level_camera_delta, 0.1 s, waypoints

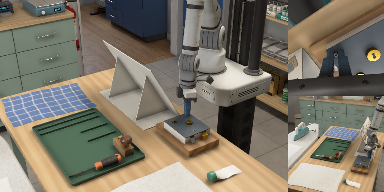R 160 854 1438, 0 100 -1, 12 -1 -99, 8. Base. Camera 933, -1 47 88, 100 2 0

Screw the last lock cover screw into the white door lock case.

R500500500500611499492 B501500500
